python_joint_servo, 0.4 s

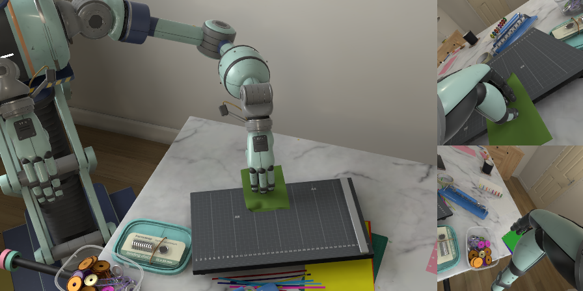R joints 108 20 -87 107 -108 92 -93, 514 11 1047, 0 0 -100, 100 0 0, 96, tips 15 -12 123, 21 106 124, 4 106 125, -13 107 122. L joints 12 65 -7 98 73 -61 -11, 523 462 811, 1 0 -100, -94 35 -1, 12, tips 15 -33 124, 21 -60 125, 4 -61 125, -12 -61 122. Torso joints 321. Camera 1459 49 1891, -69 24 -68, 39 92 -8
right.servo_j([1.892, 0.345, -1.516, 1.872, -1.892, 1.607, -1.630])
right.gripper.move(0.096)
right.move_thumb(0.015, -0.012, 0.123)
right.move_index(0.021, 0.106, 0.124)
right.move_middle(0.004, 0.106, 0.125)
right.move_ring(-0.013, 0.107, 0.122)
left.servo_j([0.213, 1.134, -0.117, 1.708, 1.275, -1.072, -0.200])
left.gripper.move(0.012)
left.move_thumb(0.015, -0.033, 0.124)
left.move_index(0.021, -0.060, 0.125)
left.move_middle(0.004, -0.061, 0.125)
left.move_ring(-0.012, -0.061, 0.122)
torso.move(0.321)

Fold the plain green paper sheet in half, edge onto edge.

left.servo_j([0.054, 1.161, -0.006, 1.747, 1.320, -0.966, -0.233])
left.move_thumb(0.015, -0.033, 0.125)
left.move_index(0.021, -0.060, 0.126)
left.move_middle(0.004, -0.060, 0.126)
